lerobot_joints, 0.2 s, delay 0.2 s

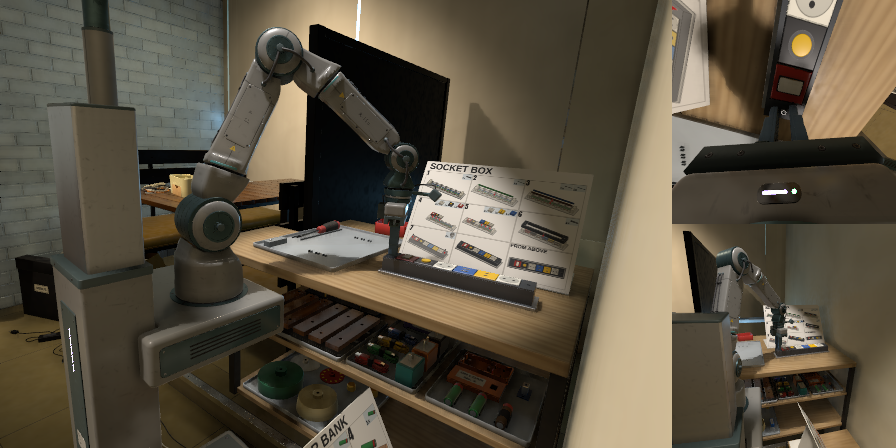R joints 10 19 -28 115 12 49 18, 422 -240 58, 0 0 -100, -89 -46 0, 15. Torso joints 463. Base. Camera -367 -729 323, 74 64 -22, 66 -75 5
{"j1.pos": 9.9, "j2.pos": 18.9, "j3.pos": -28.1, "j4.pos": 114.6, "j5.pos": 11.6, "j6.pos": 49.2, "j7.pos": 18.4, "grip.pos": 13, "t1.pos": 462.8, "forward.pos": 0.0, "left.pos": 0.0, "turn_left.pos": 0.0}

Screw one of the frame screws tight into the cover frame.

{"j1.pos": 9.9, "j2.pos": 18.9, "j3.pos": -28.1, "j4.pos": 114.6, "j5.pos": 11.6, "j6.pos": 49.2, "j7.pos": 18.4, "grip.pos": 6, "t1.pos": 462.8, "forward.pos": 0.0, "left.pos": 0.0, "turn_left.pos": 0.0}
